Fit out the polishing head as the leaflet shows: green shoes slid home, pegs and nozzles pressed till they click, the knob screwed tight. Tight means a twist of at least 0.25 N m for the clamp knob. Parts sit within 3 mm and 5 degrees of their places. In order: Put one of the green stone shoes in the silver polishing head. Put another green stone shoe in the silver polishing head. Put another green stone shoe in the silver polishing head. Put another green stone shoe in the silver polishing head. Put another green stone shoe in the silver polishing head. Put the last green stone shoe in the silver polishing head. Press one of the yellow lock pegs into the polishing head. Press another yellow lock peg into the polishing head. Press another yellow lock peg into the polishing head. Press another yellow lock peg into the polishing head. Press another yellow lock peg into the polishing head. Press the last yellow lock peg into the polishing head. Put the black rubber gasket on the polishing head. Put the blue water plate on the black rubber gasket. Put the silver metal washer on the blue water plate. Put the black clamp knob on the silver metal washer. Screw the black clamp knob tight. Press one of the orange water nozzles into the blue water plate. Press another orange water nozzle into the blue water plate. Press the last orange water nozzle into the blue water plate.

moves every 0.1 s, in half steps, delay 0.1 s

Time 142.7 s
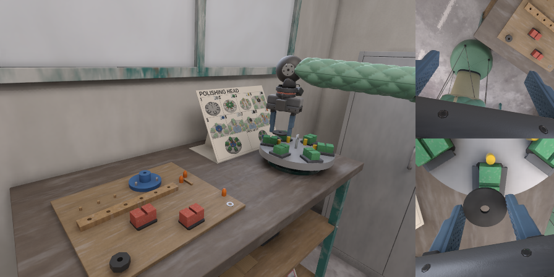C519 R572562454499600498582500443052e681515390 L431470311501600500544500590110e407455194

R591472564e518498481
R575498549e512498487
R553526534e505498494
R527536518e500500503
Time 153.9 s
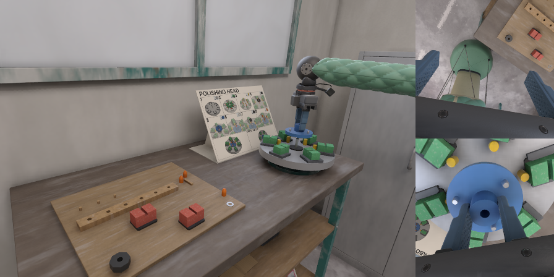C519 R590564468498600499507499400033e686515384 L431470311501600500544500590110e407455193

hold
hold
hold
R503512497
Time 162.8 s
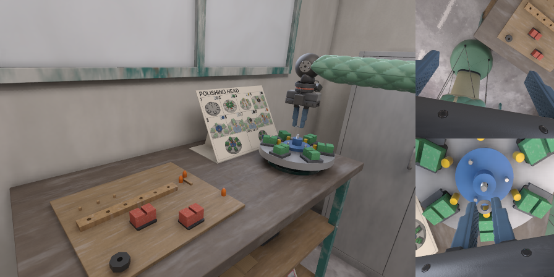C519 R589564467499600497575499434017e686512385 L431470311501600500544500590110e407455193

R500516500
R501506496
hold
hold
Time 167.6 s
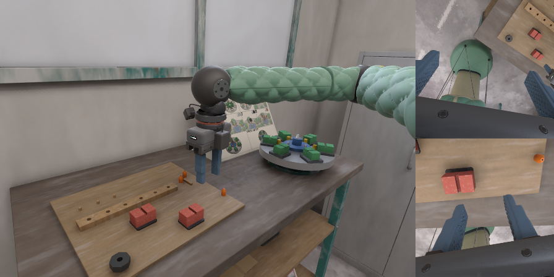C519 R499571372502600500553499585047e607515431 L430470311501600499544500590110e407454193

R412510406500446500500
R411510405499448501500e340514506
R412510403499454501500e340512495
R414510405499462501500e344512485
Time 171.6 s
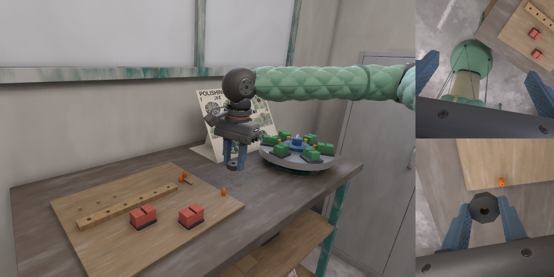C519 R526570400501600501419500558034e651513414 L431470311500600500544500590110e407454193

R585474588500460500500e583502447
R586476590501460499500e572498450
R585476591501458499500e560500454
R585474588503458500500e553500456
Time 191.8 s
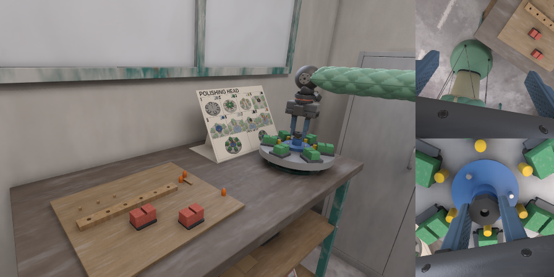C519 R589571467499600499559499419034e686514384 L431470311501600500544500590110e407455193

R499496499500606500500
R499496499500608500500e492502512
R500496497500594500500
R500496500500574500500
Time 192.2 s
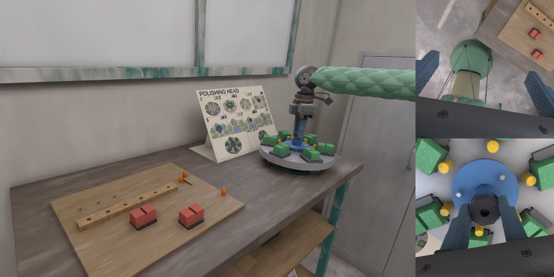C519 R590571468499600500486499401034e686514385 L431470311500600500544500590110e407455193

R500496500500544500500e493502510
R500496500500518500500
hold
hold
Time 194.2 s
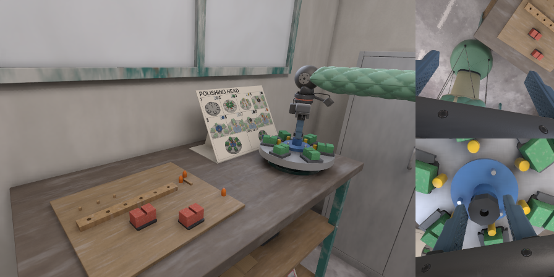C519 R589571468499600500479499402046e686514385 L431470311501600500544500590110e407455193

R500496497501412501500
R501496499501396501500e495502509
R503496497500392500500
R500496497500392500500e492502512
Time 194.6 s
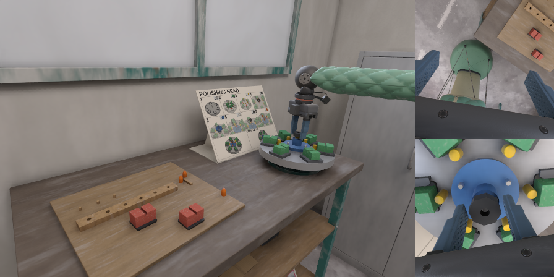C519 R589571467499600499551500414046e686514384 L431470311500600500544500590110e407454193

R500496497500392500500
R500496497500392500500e492502512
R503496497500392500500
R503496497500392500500e493502510
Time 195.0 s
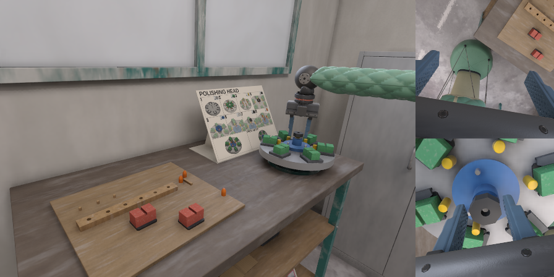C519 R589571467500600498598500481046e686514384 L431470311501600500544500590110e407455193

R501496496500392500500
R500496497500392500500e492502512
R500498497500390500500
R500498497500390500500e492502512
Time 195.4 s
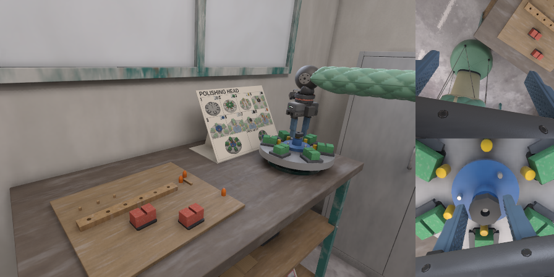C519 R590571466501600499581500559046e686514384 L431470311501600500544500590110e407455193

R501496499500390500500
R501494499500392500500e493502510
R500496497501390501500
R500496497501394501500e493502510
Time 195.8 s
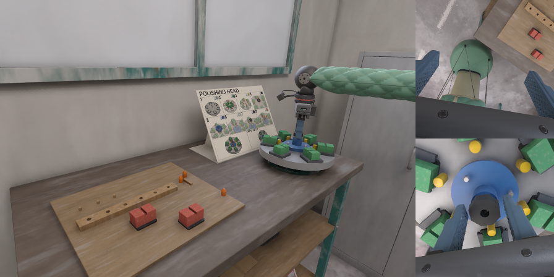C519 R590571467501600500509500600046e686514384 L431470311501600500544500590110e407455193

R503496497501394499500
R501496499500392500500e492500512
R500496497500392500500
R500496497500392500500e493502510
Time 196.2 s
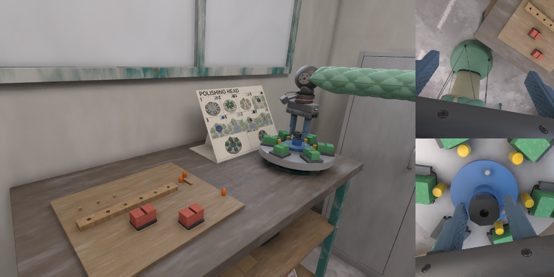C519 R591571467501600501433500574046e686514385 L431470311501600500544500590110e407455193

R501496496500392500500
R501496499501392501500e495502509
R501496499501388501500
R501494499500400500500e493502510
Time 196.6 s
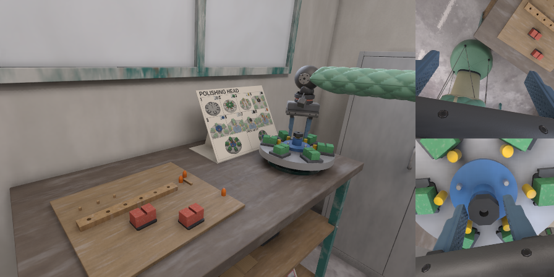C519 R590571468499600502400499500046e686514385 L431470311500600500544500590110e407454193

R500496497500418500500
R500496497500444500500
R500496497500474500500
hold
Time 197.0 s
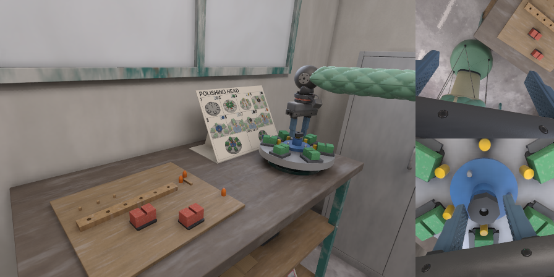C519 R590571468499600501409500457046e686514385 L431470311501600500544500590110e407455193

hold
R503496497500500500476
hold
hold
hold
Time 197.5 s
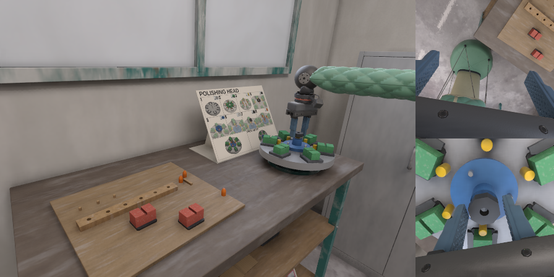C519 R590571468499600501410499457034e686514385 L431470311501600500544500590110e407455193

hold
hold
R500496497501512501500
R500496497501538501500e495506509
R501496496500566500500
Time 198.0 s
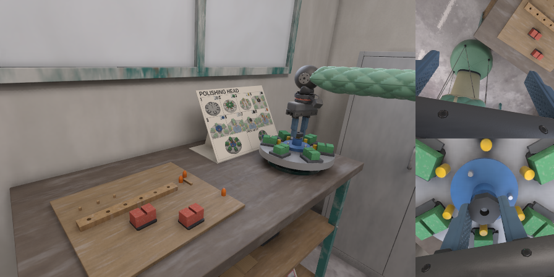C519 R590571468499600501406499465034e686514385 L431470311501600500544500590110e407455193

R501496496500590500500e493504510
R501498496500604500500
R498498496501608499500e493502510
R498498496500608500500
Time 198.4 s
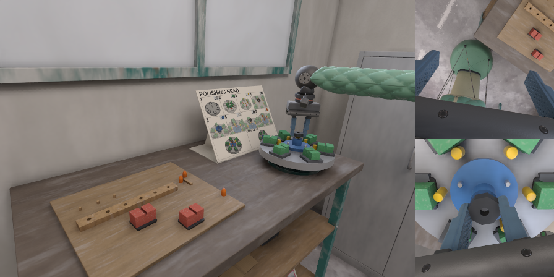C519 R591571468500600501405499532034e686515384 L431470311501600500544500590110e407455193

R498498496500610500500e492502512
R498498496500610500500
R498498496500612500500e493502510
R498498496500608500500
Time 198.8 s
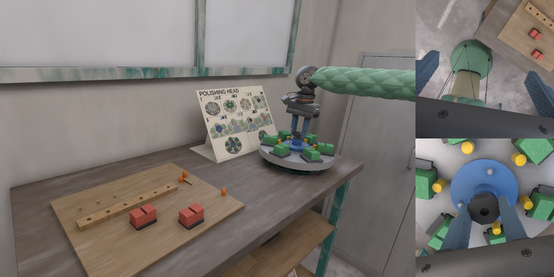C519 R591571467501600501462499592034e687515384 L431470311500600500544500590110e407455193

R498498496500606500500e492502512
R497498497500608500500
R497498497500612500500e492502512
R497498497500608500500
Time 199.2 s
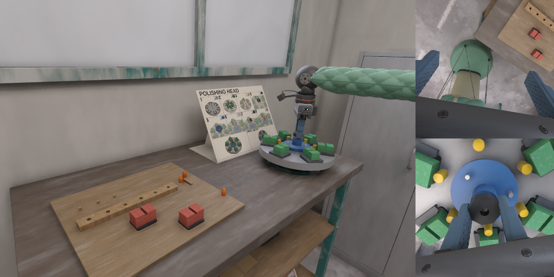C519 R591571466502600500543499590034e686514384 L431470311500600500544500590110e407455194

R497498497500606500500e492502512
R499498499500608500500
R499498499500610500500e492502512
R499498499500608500500
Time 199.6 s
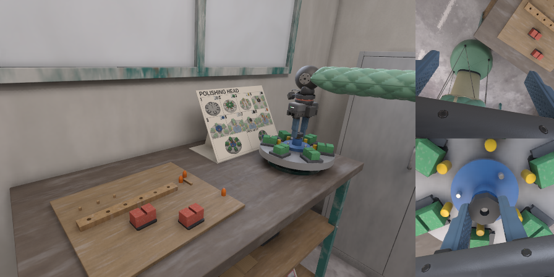C519 R590571466501600499596499529034e686514384 L431470311501600500544500590110e407455194

R499498499500608500500e493502510
R499498499500610500500
R499498499500608500500e493502510
R500498500500610500500
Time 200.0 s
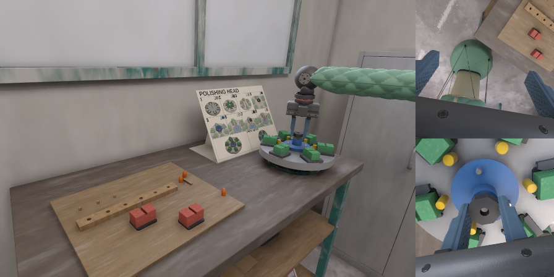C519 R589571467500600498586499450034e686514385 L431470311501600500544500590110e407455194

R500498500500610500500e493504510
R501498499500608500500
R501498499500610500500e495502509
R501498499500602500500
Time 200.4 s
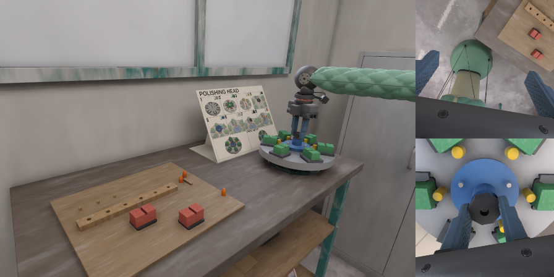C519 R589571467498600499520499402034e686514385 L430470311501600500544500590110e407455194

R501496499500582500500e493502510
R503496497500554500500
R503496497500526500500
hold
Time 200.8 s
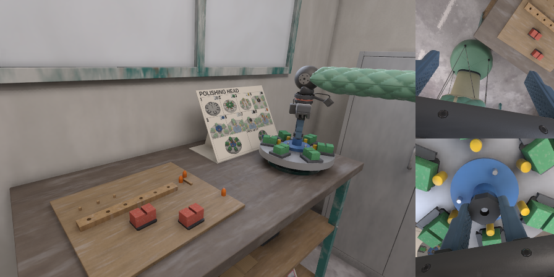C519 R589571468498600500468499405034e686514384 L431470311501600499544500590110e407455193

hold
R501496496501500499514
R501496496501500499512
hold
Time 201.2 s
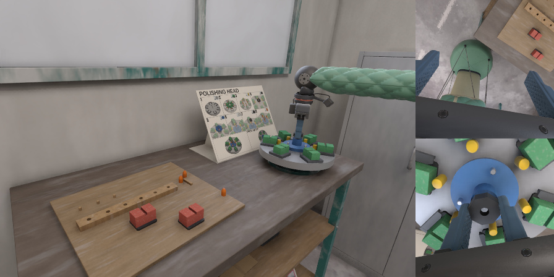C519 R589571468498600500466499406038e686514385 L431470311501600500544500590110e407455193

hold
R501496499500496500500
R501496499500474500500
R500498497500448500500e493504510
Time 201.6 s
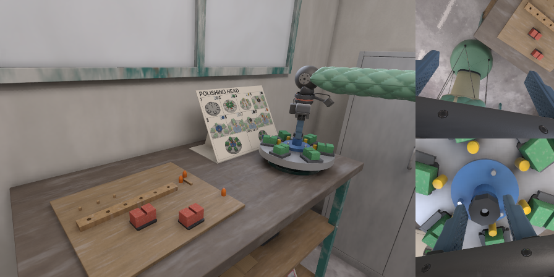C519 R590571468499600500475500403046e686514384 L431470311501600500544500590110e407455193

R500498497500422500500
R500496497500402500500e493502510
R501494496500392500500
R503494497500392500500e495502509
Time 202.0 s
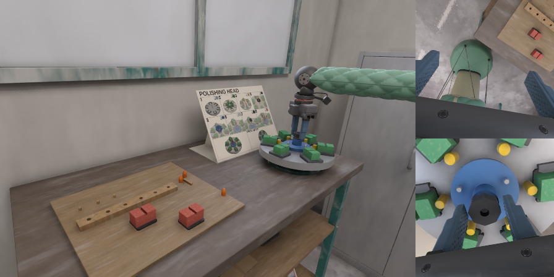C519 R589571467499600499543499410046e686514384 L431470311501600500544500590110e407455193

R501496499500392500500
R499498499499392501500e493502510
R500498497500392500500
R501496499500390500500e493502510
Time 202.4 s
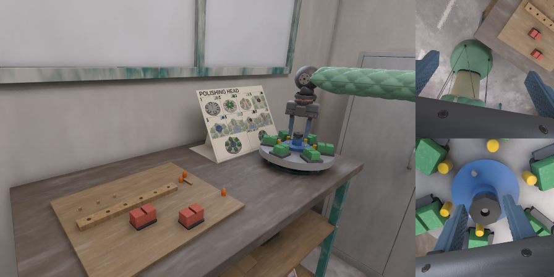C519 R589572467500600498596499470046e686514384 L431470311501600500544500590110e407455193

R501496496500390500500
R500496497500390500500e493502510
R500496497500392500500
R500496497500390500500e493502510
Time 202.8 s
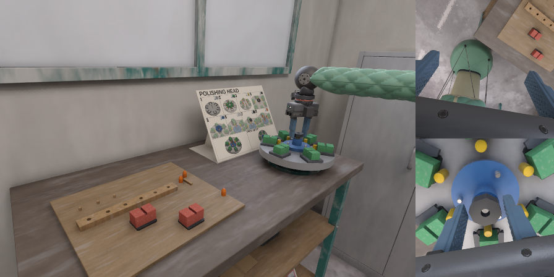C519 R590572466501600499586500551046e686514385 L431470311500600500544500590110e407455193

R503496497500390500500
R503496497500390500500e495502509
R503496497500390500500
R500496497500392500500e493502510
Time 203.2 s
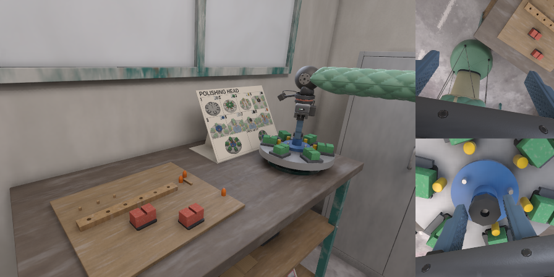C519 R591572467502600500520500598046e686514384 L431470311501600500544500590110e407455193

R500496497500390500500
R500496497500390500500e493502510
R501498499500392500500
R501496499501392501500e495502509
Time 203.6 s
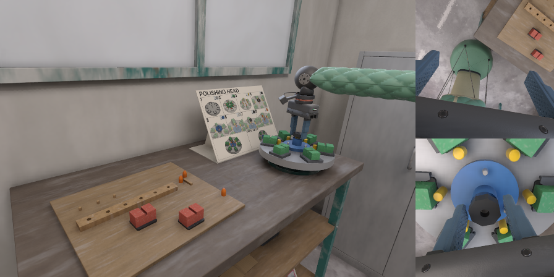C519 R591572467501600501441500581046e686514385 L431470311501600500544500590110e407455193

R501496496501390501500
R501496496500390500500e493502510
R501496496500392500500
R500496497500392500500e493502510
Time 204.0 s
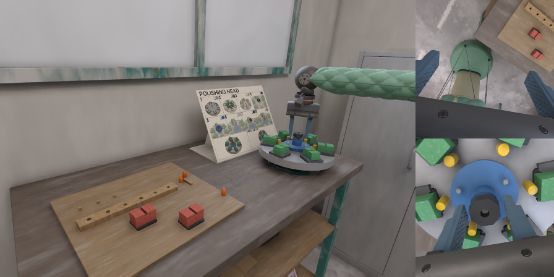C519 R590572468500600501401500511046e686514384 L431470311500600500544500590110e407455193

R500496497500406500500
R501494499500430500500
R501496499500460500500
hold
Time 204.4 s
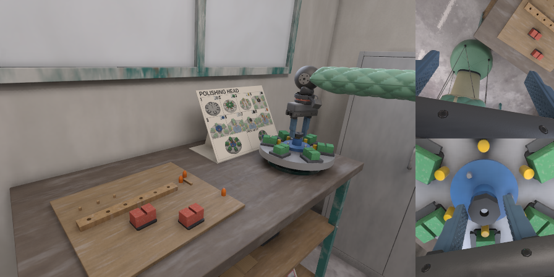C519 R590571468499600501409500458046e686514385 L431470311501600500544500590110e407455193

R501496496501498501500
R501496496501500501476
hold
hold
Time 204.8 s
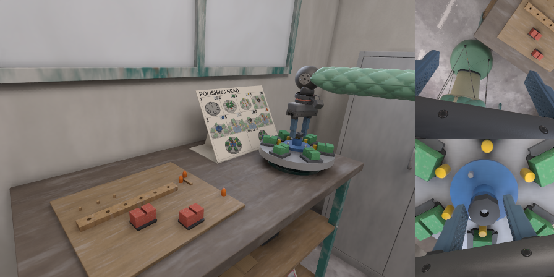C519 R590572468499600501410499457038e687514384 L431470311501600500544500590110e407455193

hold
R500496497500504500500
R500496497500526500500e492508512
R500496497500552500500
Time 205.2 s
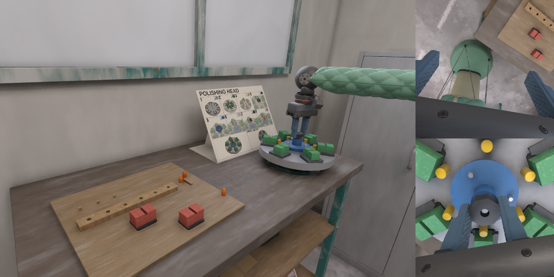C519 R590572468499600501406500465034e687514384 L431470311501600500544500590110e407455193

R500496497500578500500e492502512
R500496497500600500500
R500496497500608500500e492502512
R500496497500610500500
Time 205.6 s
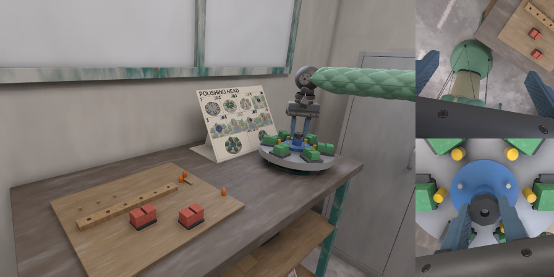C519 R591572468500600502406500533034e686514384 L431470311501600500544500590110e407455193

R500496497500610500500e492502512
R500496497500610500500
R500496497500608500500e492502512
R500496497500610500500
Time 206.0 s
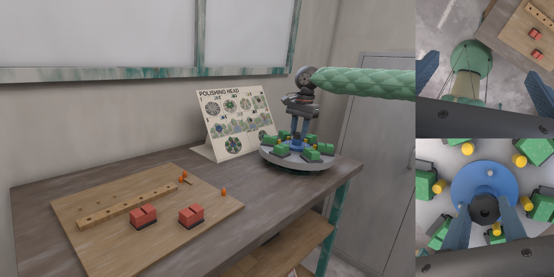C519 R591572467501600501462500592034e686514384 L431470311500600500544500590110e407455193

R500496497500608500500e493502510
R500496497500610500500
R500496497500610500500e493502510
R500496497500608500500
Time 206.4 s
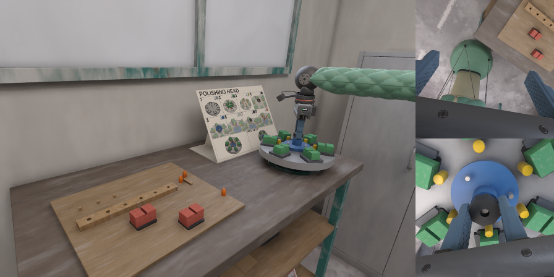C519 R590572467502600500542500591034e686514384 L431470311501600500544500590110e407455193

R500496497500608500500e493502510
R500496497500608500500
R500496497500610500500e493502510
R500496497500610500500
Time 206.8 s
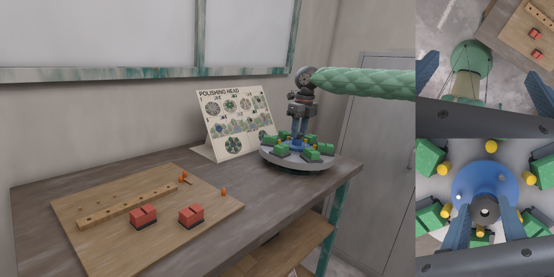C519 R590572467501600498595499530034e686514384 L431470311500600500544500590110e407455193

R500496497500610500500e493502510
R500496497500604500500
R500496497500464500500
hold
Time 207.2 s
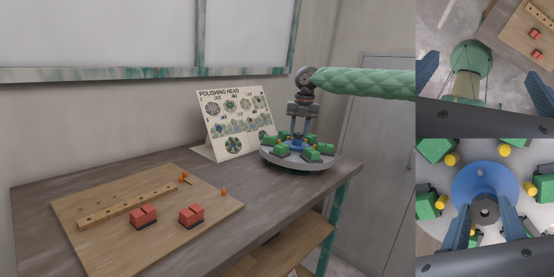C519 R590572467500600498598499481034e686514385 L431470311500600500544500590110e407455193

hold
hold
hold
R500496497500504500500e493510510
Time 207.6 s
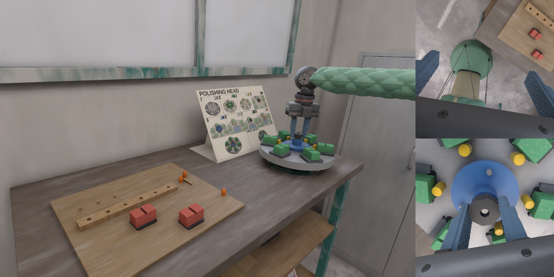C519 R590572467501600498600499503034e686513385 L431470311501600500544500590110e407455193

R500496497500512500500
R500496497500514500500
hold
hold
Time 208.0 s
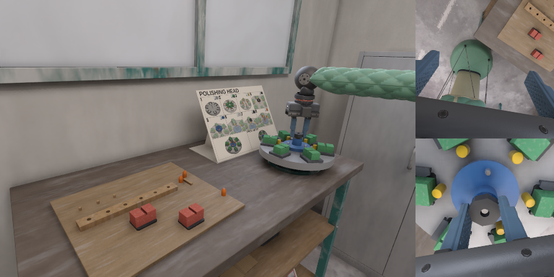C519 R590572467501600498600499499034e686514385 L431470311500600500544500590110e407454193

R500496497500504500515
R500496497500504500512
hold
hold
